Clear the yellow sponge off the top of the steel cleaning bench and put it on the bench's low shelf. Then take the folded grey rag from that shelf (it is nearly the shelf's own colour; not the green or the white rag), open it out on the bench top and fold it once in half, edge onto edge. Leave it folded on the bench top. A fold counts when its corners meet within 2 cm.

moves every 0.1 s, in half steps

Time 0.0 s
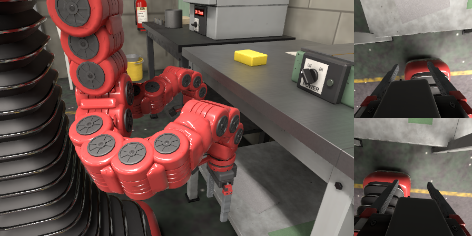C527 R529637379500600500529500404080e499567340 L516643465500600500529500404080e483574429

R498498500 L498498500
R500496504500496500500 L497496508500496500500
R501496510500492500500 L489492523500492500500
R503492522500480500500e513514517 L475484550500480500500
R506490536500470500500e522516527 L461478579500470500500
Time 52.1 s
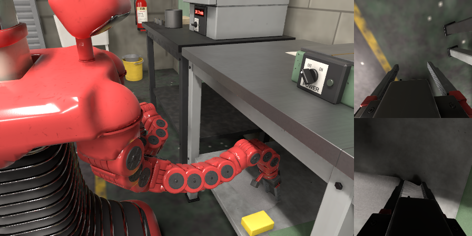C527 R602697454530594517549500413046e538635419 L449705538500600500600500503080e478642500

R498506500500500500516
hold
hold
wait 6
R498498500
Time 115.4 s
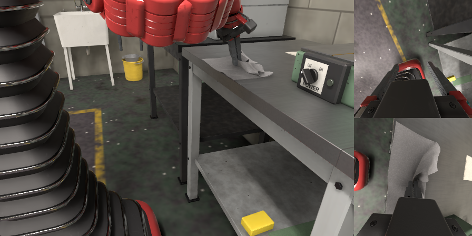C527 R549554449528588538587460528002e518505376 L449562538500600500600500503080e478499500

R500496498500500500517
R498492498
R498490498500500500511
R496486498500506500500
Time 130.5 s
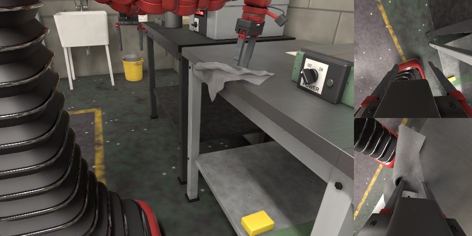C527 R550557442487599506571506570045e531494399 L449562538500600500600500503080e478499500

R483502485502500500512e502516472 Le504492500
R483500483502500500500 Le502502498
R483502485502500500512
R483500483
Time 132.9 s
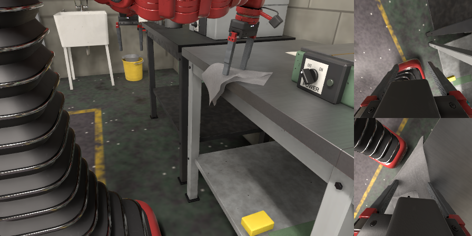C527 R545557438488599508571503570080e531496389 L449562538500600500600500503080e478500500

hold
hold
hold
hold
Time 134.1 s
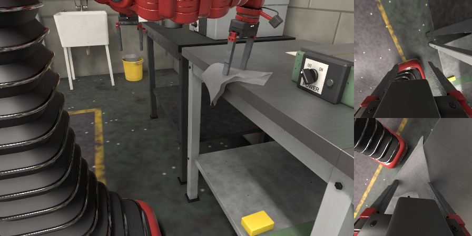C527 R545557438488599508571503570080e531496389 L449562538500600500600500503080e478500500

hold
R506500502
R514500507500500500500
R531500518
R546502527502500498500
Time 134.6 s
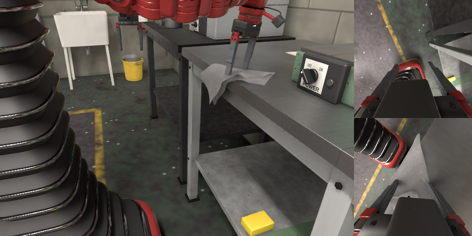C527 R548557439488599508571503570080e531496391 L449562538500600500600500503080e478500500

R558502536502502498500
R565502546502504496500
R568502554502508496500
R568502558502510496500
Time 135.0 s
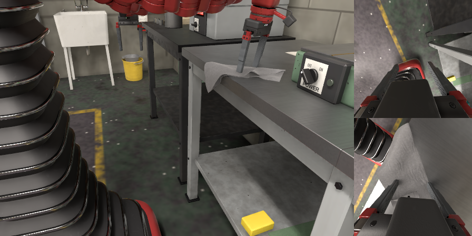C527 R558558447489599510573501569080e533495402 L449562538500600500600500503080e478500500

R570502558502512496500
R570502558500514498500
R572502554500514498500
R567502552500514498500
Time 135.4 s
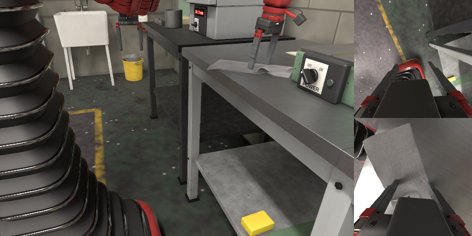C527 R570558456490599511578501563080e535491419 L449562538500600500600500503080e478500500

R555502541500510498500
R544502529498508496500
R527502516
hold
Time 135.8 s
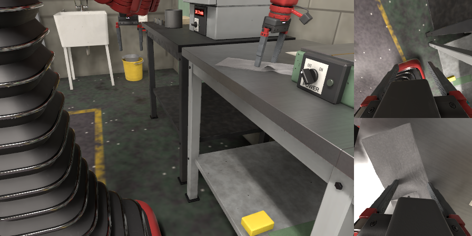C527 R576558461491599511580501560080e539484430 L449562538500600500600500503080e478500500

hold
hold
hold
R500492496e500490504
R500480496502500500494e498476506
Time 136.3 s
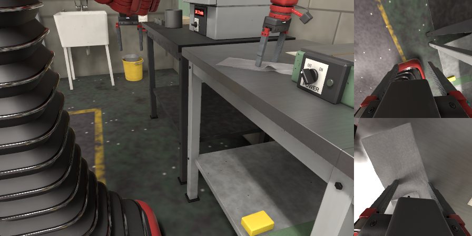C527 R577557461492599510580501560080e539483431 L449562538500600500600500503080e478500500

R502466496500494498500e495462512
R500458500500486494488e489460519
R504466498497476490500e489466523
R504478500495466486491e483480523
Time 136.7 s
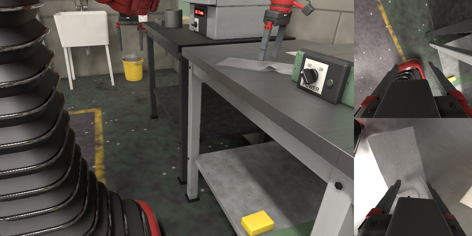C527 R577552461494599509575498566060e537478433 L449562538500600500600500503080e478499500

R508490499495458484500e485494519
R508496499493454482491e479504515
R508498499493454482500
R508496499493454482490
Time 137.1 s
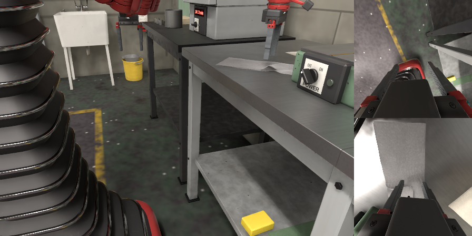C527 R579552461501600505556495582042e534477436 L449562538500600500600500503080e478499500

R508496501495454482500e480516505
R510498499495452482491e478514501
R508498499495452482500
R508498501493452482491
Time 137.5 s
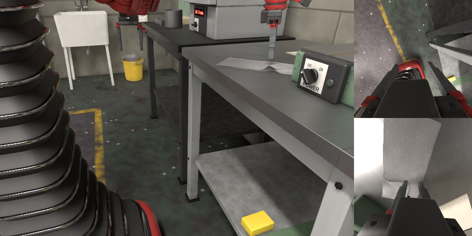C527 R580552462509600503533494594023e531480436 L449562538500600500600500503080e478499500

R510496501493454482500
R510496501493454482491
R508498499495454482500
R506496504495454482495
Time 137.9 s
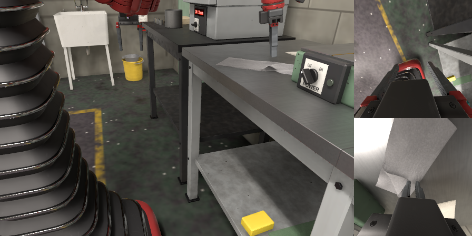C527 R582551462518598503507496600005e529486432 L449562538500600500600500503080e478499500

R506498500495454484500
R506496504495456484495
R506498502495464488500
R504498502497474490500
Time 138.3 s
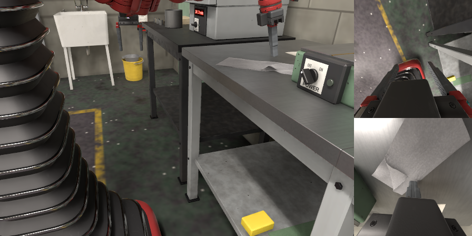C527 R583551463525597505484499599000e529491428 L449562538500600500600500503080e478499500

hold
hold
R500496498500498498500
hold
hold
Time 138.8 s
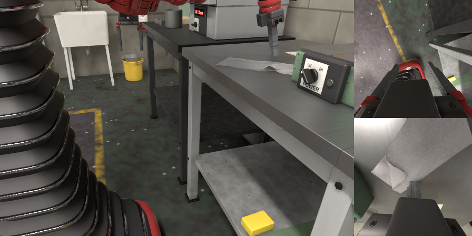C527 R584551463527596505480500598000e528493426 L449562538500600500600500503080e478499500

hold
R500512496492500499500
R500524494484500497500
R498536494482500497500
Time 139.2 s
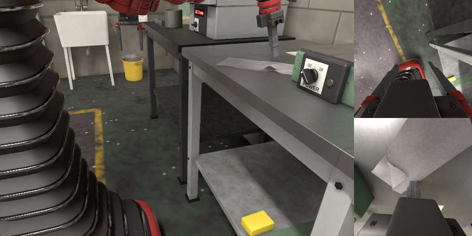C527 R584552463528596503480503598000e528493429 L449562538500600500600500503080e478499500

R496536494486500497510
R498524496492500499506
R500512496498500498512
R501504490504500500500
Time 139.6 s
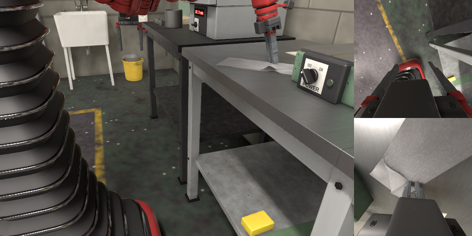C527 R584557463529596496480510597011e526493434 L449562538500600500600500503080e478499500

R503504484508500501513e508506471
R503504480510500501500
R503504482508500501512
R503502478506500502500
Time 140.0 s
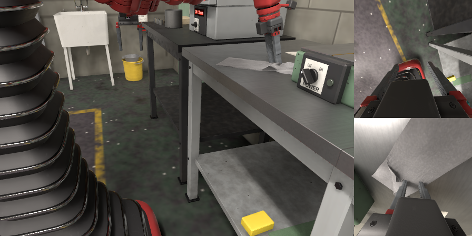C527 R584557460528596501480505598036e527495428 L449562538500600500600500503080e478499500

R501502480504500502511
R503502478
R501502480502500502512
R503502478
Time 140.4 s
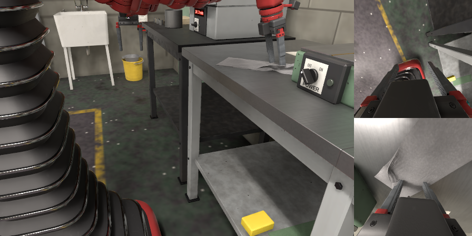C527 R585557458528596503480503598059e528496424 L449562538500600500600500503080e478499500

R503502480500500500512
R503502478500500500500
R503502480500500500509
R503502478
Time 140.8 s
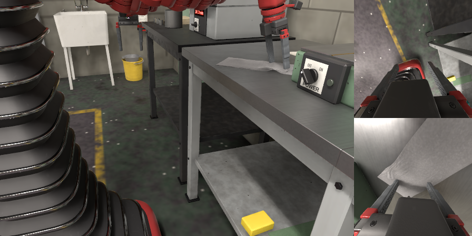C527 R585557455528596503480503598079e529496420 L449562538500600500600500503080e478499500

R503502480
hold
hold
hold
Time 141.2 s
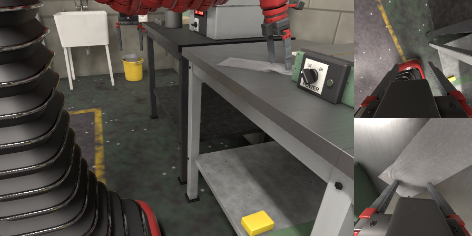C527 R586557453528596503480502598079e530497418 L449562538500600500600500503080e478499500

hold
R498488494
R498474494
R498460494
R498454494
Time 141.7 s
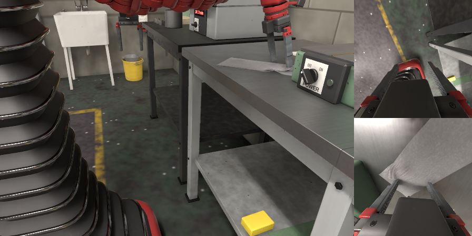C527 R586554453528596503480503598080e530495418 L449562538500600500600500503080e478499500

R498464496
hold
hold
hold
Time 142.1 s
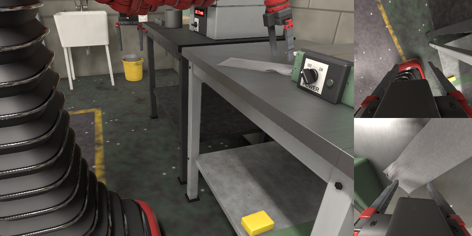C527 R586550453528596503480503598080e531493418 L449562538500600500600500503080e478499500

hold
R494508494504500502500
R489520489506500502500
R488528477508500503500
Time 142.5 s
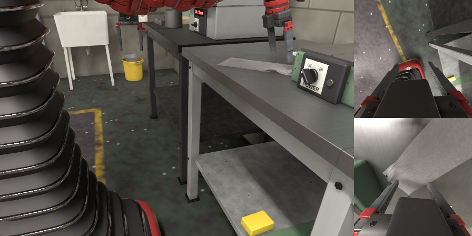C527 R585551452527596504480502598080e531494416 L449562538500600500600500503080e478499500

R492528468508500503500
R499520460
R503512458
R507506455502500500500
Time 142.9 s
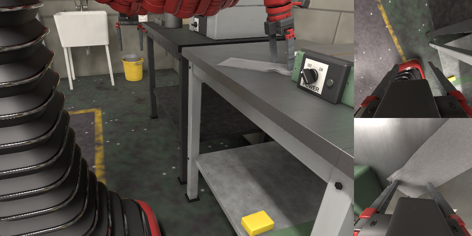C527 R585555447526596507480498598080e532497408 L449562538500600500600500503080e478499500

R507502457
R504488466e506490468 Le502500500
R502474474
R497460488
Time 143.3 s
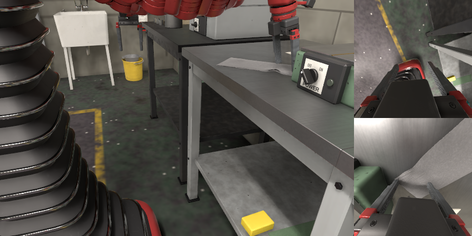C527 R586554441526596508480498598080e533497402 L449562538500600500600500503080e478499500

R496458496
R496468498
R496482498
hold
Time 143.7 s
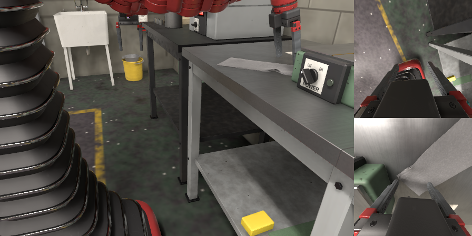C527 R585549441526596508480498598080e534494401 L449562538500600500600500503080e478499500

R498496498
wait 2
R494500500500490500495
R488504503498480502487
R482508505494468504500
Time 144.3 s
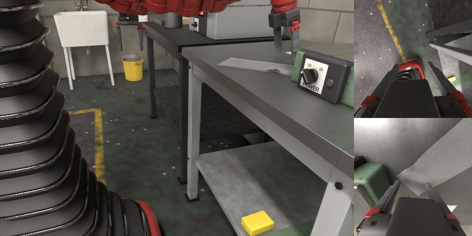C527 R585550441525596508476498597067e534494401 L449562538500600500600500503080e478499500

R478512505492462506496
R478516507492460506500
R480520505494466506500
R486524503496476504500
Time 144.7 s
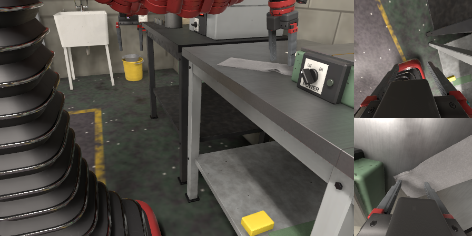C527 R582552443520598509457500590063e534495402 L449562538500600500600500503080e478499500

R492528501
R496528498
R498524498500498500503
R500516496
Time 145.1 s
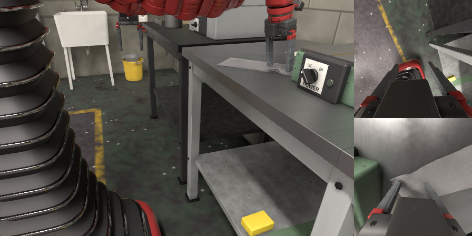C527 R581556443519598509452501588063e533498402 L449562538500600500600500503080e478499500

R500508496500500500505
R501502492
R501502492500500500506
R503502490
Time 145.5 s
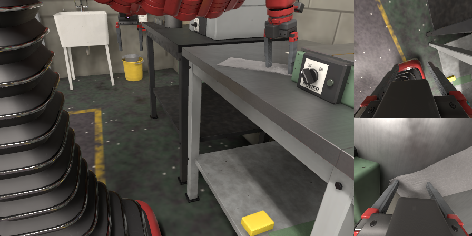C527 R581557442519598509452501588076e533498402 L449562538500600500600500503080e478499500

R503502490500500500504
R501502490
R501502490
hold
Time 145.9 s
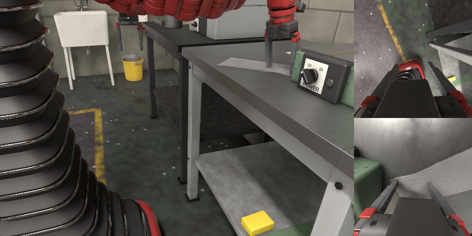C527 R582557441519598510452501588080e534498401 L449562538500600500600500503080e478499500

R500498494
R500482496
R500466496
R500454496
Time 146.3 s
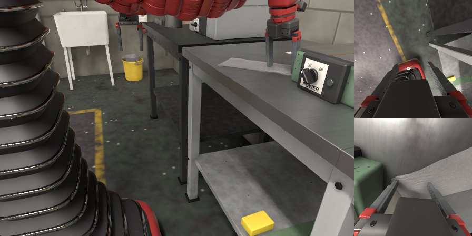C527 R582556441519598509452501588080e534497401 L449562538500600500600500503080e478499500

R498456496
R498468498
hold
R498492498
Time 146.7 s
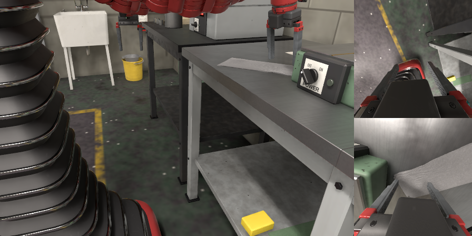C527 R582550441519598509452501588080e535494401 L449562538500600500600500503080e478499500

hold
hold
R500498496498504500489
R502500494494508500470
R505502492488514499500
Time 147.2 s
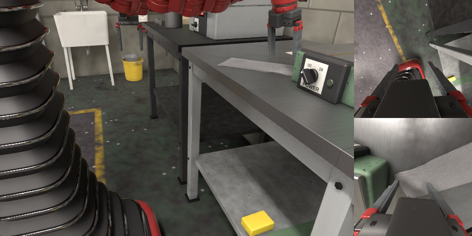C527 R582550441519598508453502588069e535494401 L449562538500600500600500503080e478499500

R507502490482518497462
R509502489480522497500
R509502487478522497471
R509502489478522495500
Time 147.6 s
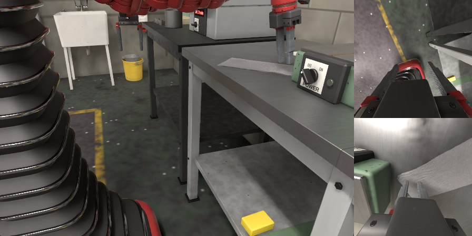C527 R584551439520598497463511592016e534493410 L449562538500600500600500503080e478499500

R507502488478522495484
R505502488480520495500
R503500490484516497500
hold
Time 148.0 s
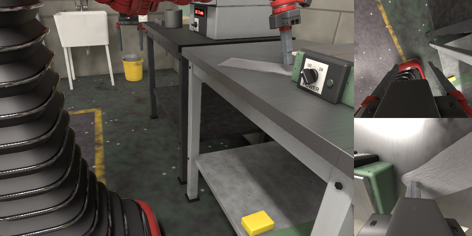C527 R585552438520597484473522594000e531491421 L449562538500600500600500503080e478499500

R500498496494504498500
hold
hold
hold
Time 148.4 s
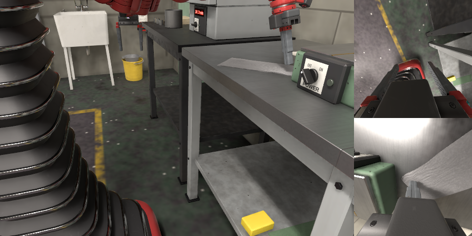C527 R585552437520596481475524594000e531491423 L449562538500600500600500503080e478499500

hold
R498494500506500500510
R498486504512502501514
R497474508524502502500
R497464512534504502517
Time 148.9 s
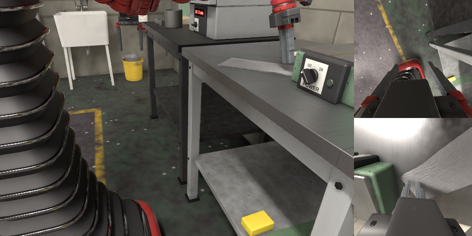C527 R585550438520597485476519595014e532490420 L449562538500600500600500503080e478499500

R493454516542504501500
R487446519544504499522
R467434522542504493500e517496393 Le500500500
R445428522535506488531e505496395 Le502500498
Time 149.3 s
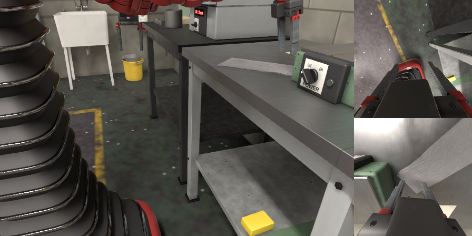C527 R584544441520598504478501598047e535488404 L449562538500600500600500503080e478499500

R427422523531506484500
R419420521527508482518
R429434515521506485500
R447450511515504489500
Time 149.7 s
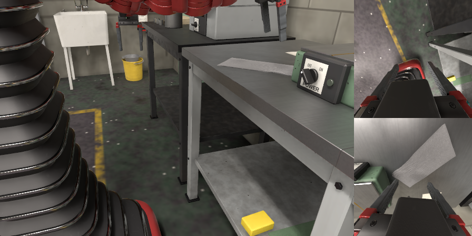C527 R573531445531593519481486597080e534487391 L449562538500600500600500503080e478499500

R468470506e495488480
hold
R494492500502502500500
hold
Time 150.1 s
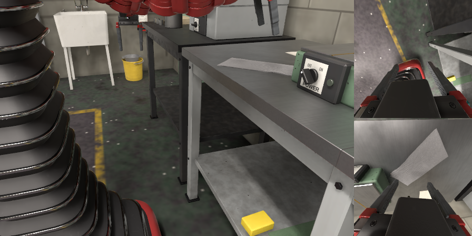C527 R569528446534591522482483597080e533486388 L449562538500600500600500503080e478499500

hold
hold
R500496498
hold
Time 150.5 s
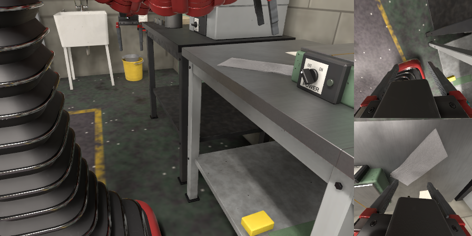C527 R569527446534591522482483597080e533486388 L449562538500600500600500503080e478499500

hold
R498498498
hold
hold
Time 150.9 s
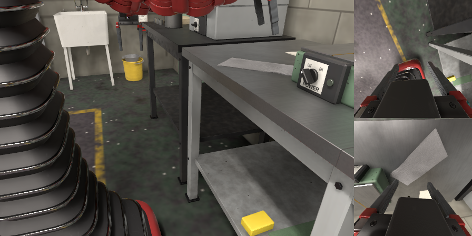C527 R569527446534591522482483597080e533486388 L449562538500600500600500503080e478499500

done
